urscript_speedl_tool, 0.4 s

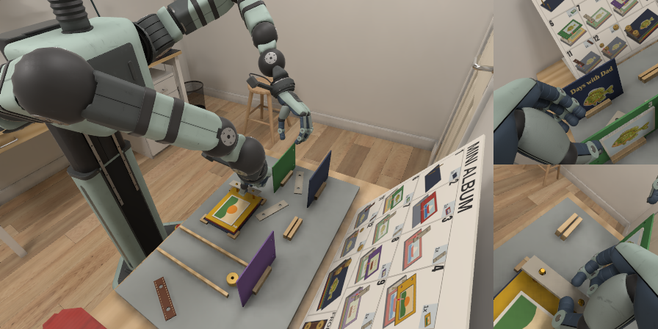R -34 488 499, -29 96 4, 54 13 83, 8, tips 14 24 91, 15 52 92, 5 38 54, -9 36 48. L 80 410 599, -21 90 -37, -83 4 56, 30, tips 12 -18 104, 17 -61 105, 3 -60 105, -11 -61 102. Base. Camera 534, -5 63 77, 100 8 0

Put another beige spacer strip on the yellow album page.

speedl(in_tool([-0.002, -0.001, 0.004, 0.01, 0.03, 0.00]), a=5) # right
rq_move(255) # right
set_thumb([0.000, 0.000, 0.000]) # right
set_index([0.000, 0.000, 0.000]) # right
set_middle([0.000, 0.000, 0.000]) # right
set_ring([0.000, 0.000, 0.000]) # right
speedl(in_tool([0.000, 0.000, 0.000, 0.00, 0.00, 0.00]), a=5) # left
rq_move(160) # left
set_thumb([0.000, 0.000, 0.000]) # left
set_index([0.000, 0.000, 0.000]) # left
set_middle([0.000, 0.000, 0.000]) # left
set_ring([0.000, 0.000, 0.000]) # left
set_base([0.000, 0.000, 0.000])
